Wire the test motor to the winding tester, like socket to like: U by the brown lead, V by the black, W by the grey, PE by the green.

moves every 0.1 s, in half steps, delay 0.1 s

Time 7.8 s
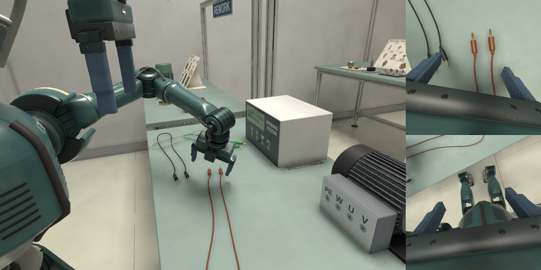C522 R467522342500600500503500400110e450482271 L498604437487585551592529474110e451535458

L519486512524478476500e519474479
L517486512522482477500e513478483
L515486511519484479500e510482486
L515486511517486480500e510484486
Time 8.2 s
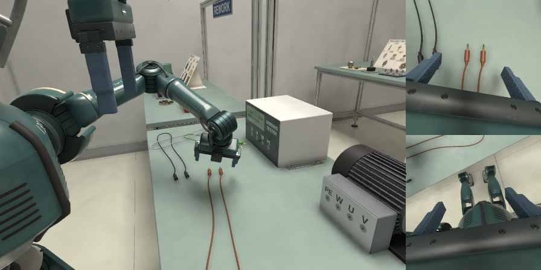C522 R467522342500600500503500400110e450482271 L502601439493578563598515492110e455530454

L514488510514488481500e508482488
L510490509511490485500e505486491
L508490507508492488500e505488491
L507492504507494490500e504490493
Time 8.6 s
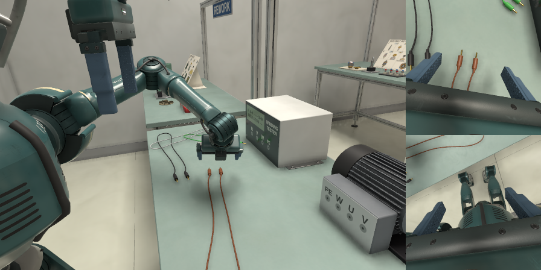C522 R467522342500600500503500400110e450482271 L504598441497572569600503501110e456527451

L505494504506496494500
L503498503503498497500
L502500501
L500500500
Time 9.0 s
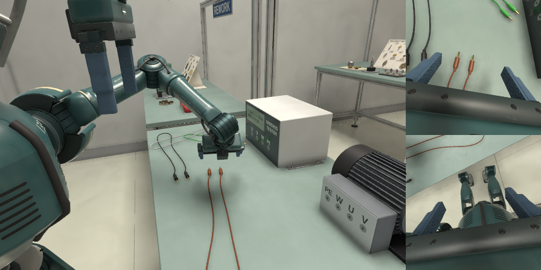C522 R467522342500600500503500400110e450481271 L505597442498571571600500503110e457526451

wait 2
L500504500500500500460
L499510502500500500460
L501518504500502500460
L502524507500502500460
